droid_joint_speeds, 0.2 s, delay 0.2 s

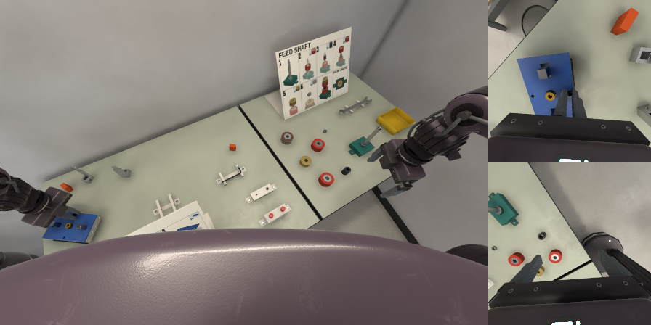R joints 121 88 -132 113 -79 -4 -156, 359 -421 193, 0 0 -100, -100 0 0, 110. L joints 33 91 -76 81 -48 7 -25, 287 601 53, -1 -1 -100, 95 -30 0, 9. Torso joints 852. Base. Camera 119 -1 725, 48 -1 -88, -1 -100 0

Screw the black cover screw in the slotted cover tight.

[0.00, 0.00, 0.00, 0.00, 0.00, 0.00, 0.00, 0.00, -0.06, -0.01, 0.07, -0.01, -0.01, 0.00, -1.94, 1.00, 0.000, 0.000, 0.000, 0.00]
